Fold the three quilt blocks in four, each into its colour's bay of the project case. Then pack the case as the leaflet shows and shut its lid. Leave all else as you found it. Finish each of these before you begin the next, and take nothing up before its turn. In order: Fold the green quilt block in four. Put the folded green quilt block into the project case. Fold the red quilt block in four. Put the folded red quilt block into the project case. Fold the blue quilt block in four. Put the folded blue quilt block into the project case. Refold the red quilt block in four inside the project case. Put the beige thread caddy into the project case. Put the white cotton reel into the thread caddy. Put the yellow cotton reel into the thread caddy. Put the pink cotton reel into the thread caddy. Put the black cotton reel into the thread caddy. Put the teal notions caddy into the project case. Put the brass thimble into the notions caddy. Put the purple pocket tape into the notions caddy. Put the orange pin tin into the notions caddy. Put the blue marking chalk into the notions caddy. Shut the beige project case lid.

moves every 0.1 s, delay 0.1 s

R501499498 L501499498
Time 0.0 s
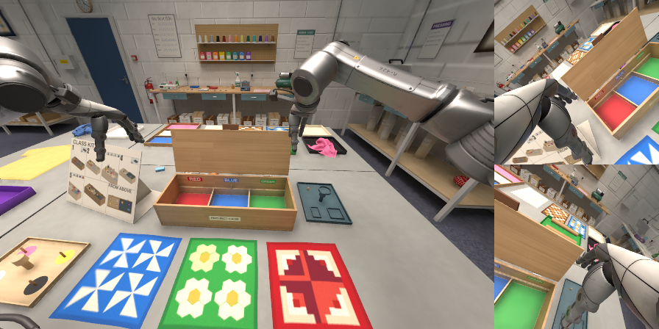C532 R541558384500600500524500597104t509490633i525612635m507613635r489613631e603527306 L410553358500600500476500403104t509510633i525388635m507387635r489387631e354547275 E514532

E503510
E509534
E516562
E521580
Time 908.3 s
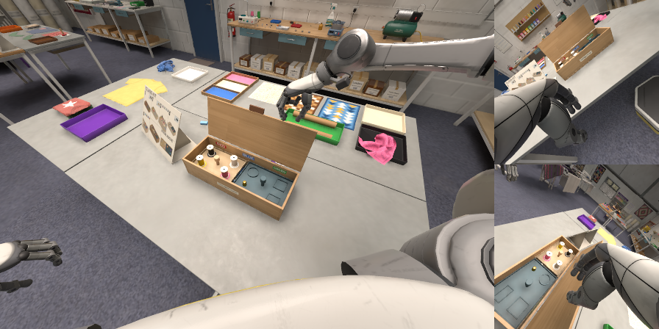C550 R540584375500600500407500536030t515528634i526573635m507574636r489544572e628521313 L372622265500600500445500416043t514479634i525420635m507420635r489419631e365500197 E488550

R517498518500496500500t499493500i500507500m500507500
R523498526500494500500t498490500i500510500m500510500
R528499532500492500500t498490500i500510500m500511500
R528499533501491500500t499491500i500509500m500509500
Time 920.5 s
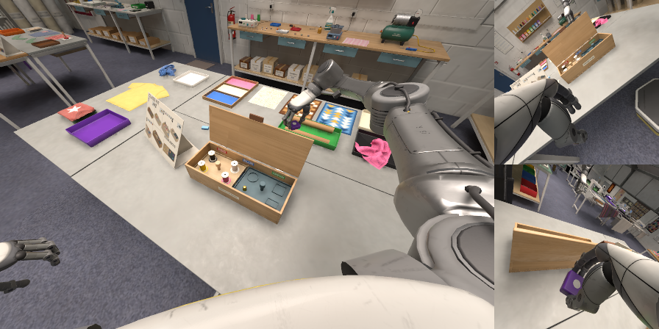C550 R557618411499600500406499466044t514521634i526580635m507581635r489546560e594557341 L372620264500600500445500416043t514479634i525420635m507420635r489419631e366500196 E488550

R500478499t498511498e495482502 L500479499e499480502
R501479498t498511498m500495499e496482502 L500479499e499480501
R501479498t498511498e496482501 L500479498e499481502
R501482498t498511498e495484502 L501482498e497482503
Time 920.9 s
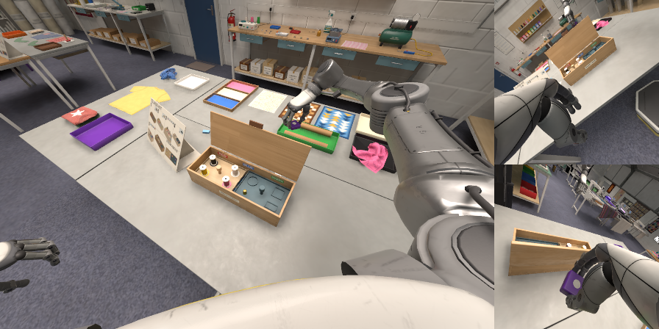C550 R557618411499600500406499466044t514521634i526580635m507581635r489546560e594556341 L372620264500600500445500416043t514479634i525420635m507420635r489419631e366500196 E488550

R500487498t498511498e494488502 L501488499e495487505
R500494498t498511498e494495502 L501494499e496494504
Rt498511498
Rt498511498
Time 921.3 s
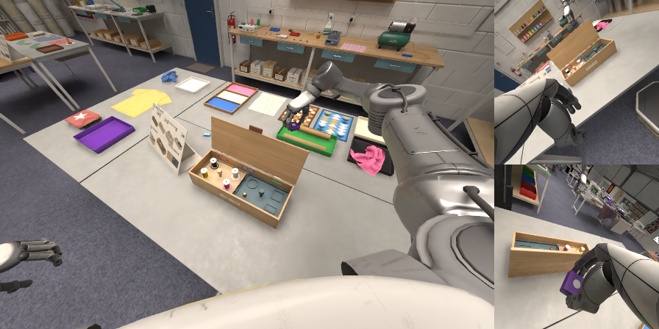C550 R557620411499600500406499466044t514521634i526580635m507581635r489546560e593557341 L372622264500600500445500416043t514479634i525420635m507420635r489419631e365500197 E488550

Rt498511498
Rt498511498
R501498498500501500500t498511498
R502493497500503500500t497511498
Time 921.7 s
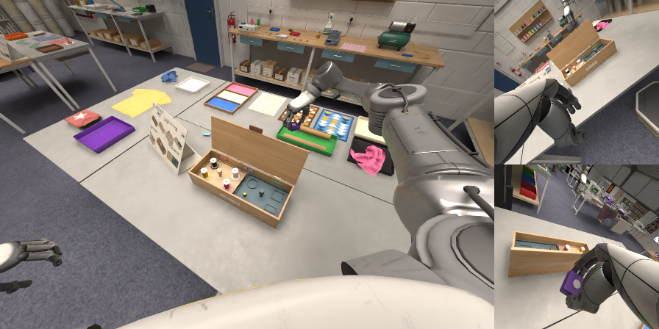C550 R557619411499600500406499467044t514521634i526580635m507581635r489546560e593556341 L372622264500600500445500416043t514479634i525420635m507420635r489419631e365500196 E488550

R503488495500506500500t497511498
R504484494500510500500t497511498
R505481492500512500500t497511498
R505483490500513500500t497511498
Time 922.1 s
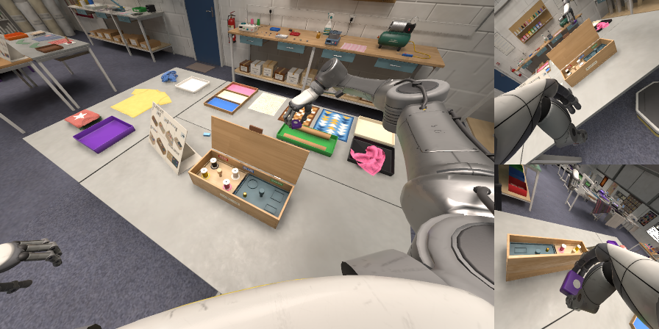C550 R558615409500600500403499477044t514521634i526580635m507581635r489546560e600553338 L372622264500600500445500416043t514479634i525420635m507420635r489419631e365500196 E488550

R504487489500513500500t497511498
R502492486500513500500t497511498
R499494482500513500500t497511498
R496495478500513500500t497511498
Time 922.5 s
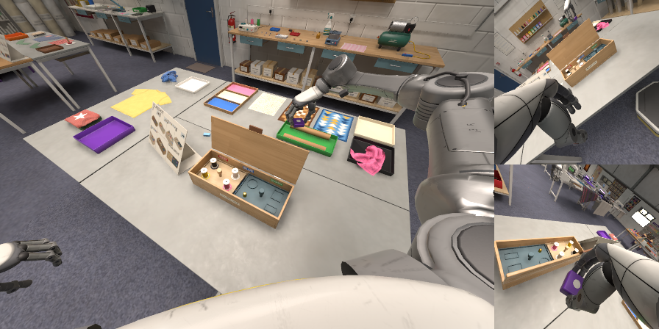C550 R559610404501600500400501497044t514521634i526580635m507581635r489546560e611546332 L372622264500600500445500416043t514479634i525420635m507420635r489419631e365500196 E488550

R493495474500512501500t497511498
R491496471500512501500t497511498
R490497471500513501500t497511498
R487499471500512501500t497511498
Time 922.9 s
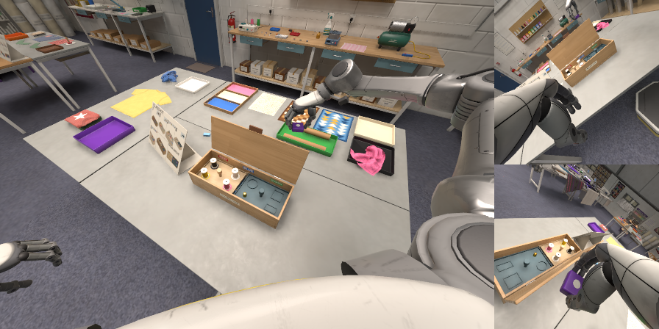C550 R555609394501600500401501516044t514521634i526580635m507581635r489546560e622540323 L372622264500600500445500416043t514479634i525420635m507420635r489419631e365500197 E488550

R485501470500511501500t497511498
R482502468500511501500t497511498
R481503467500511500500t497511498
R480502469500510501500t497511498
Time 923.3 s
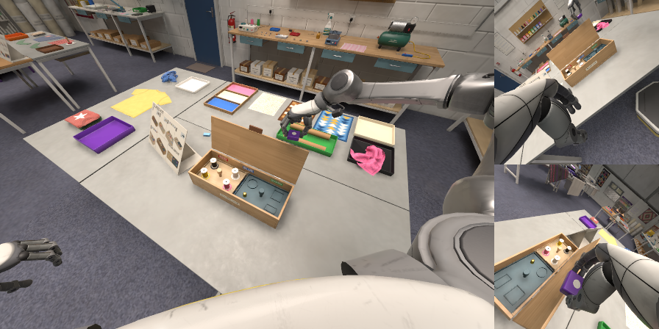C550 R548610381500600500406500533044t514521634i526580635m507581635r489546560e628535316 L372622264500600500445500416043t514479634i525420635m507420635r489419631e365500197 E488550

R478500472500509502500t497511498
R474500480500505506500t497511498e496494503
R470500488501500510500t497511498e496506506
R468501493501498512500t497511498e496517508
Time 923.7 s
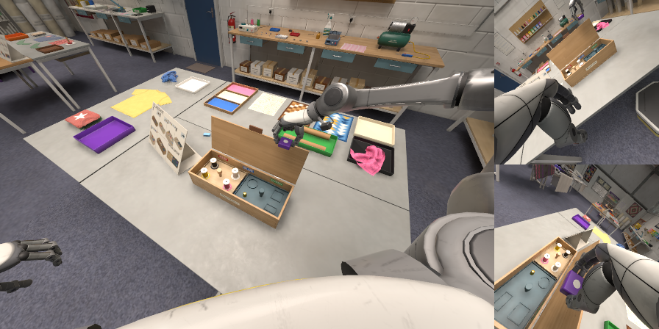C550 R538610372495600501409495542044t514521634i526580635m507581635r489546560e629530315 L372622265500600500445500416043t514479634i525420635m507420635r489419631e365500197 E488550

R466502495502499513500t497511498e496522509
R466502496503501513500t497511498e495525509
R467503497503502512500t497511498e493525510
R469508498502505511500t497511498
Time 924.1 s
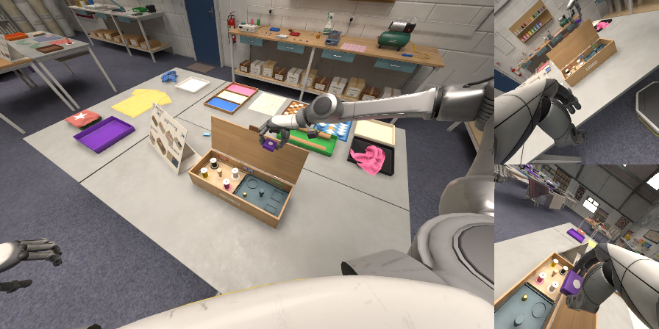C550 R522611370477597504412478541044t514521634i526580635m507581635r489546560e627537318 L372621264500600500445500416043t514479634i525420635m507420635r489419631e365500197 E488550

R472513500502508510500t497511498
R479521500502510506500t497511498
R486528499500511501500t497511498
R493531497499511497500t497511498
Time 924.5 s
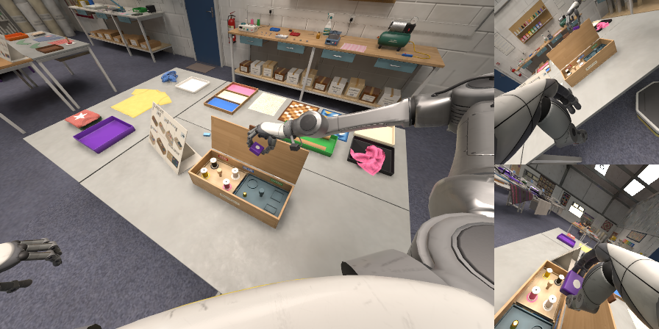C550 R511618370468594509420468551044t514521634i526580635m507581635r489546560e621542324 L372622264500600500445500416043t514479634i525420635m507420635r489419631e365500197 E488550

R499532495498510494500t497511498e465480523
R505533492497509492500t497511498e471490518
R509533490496507490500t496511498e475495515
R511531487496505489500t496511498e477498513
